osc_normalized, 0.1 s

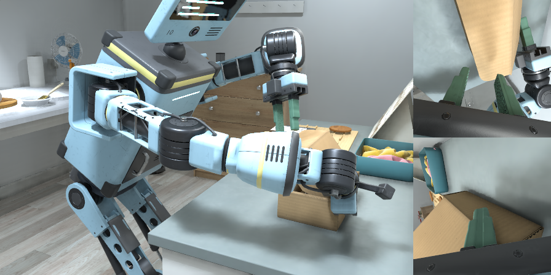R 694 -173 63, 6 82 -57, 17 -57 -80, 0. L 532 -148 207, 22 -36 -91, 81 -44 38, 40. Base. Camera 780 -1100 447, -42 87 -27, 90 44 1

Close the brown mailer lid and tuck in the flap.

[0.000, 0.000, 0.000, 0.000, 0.000, 0.000, 0.93, 0.038, 0.001, 0.008, -0.043, 0.036, 0.079, 0.11, 0.000, 0.000, 0.000]
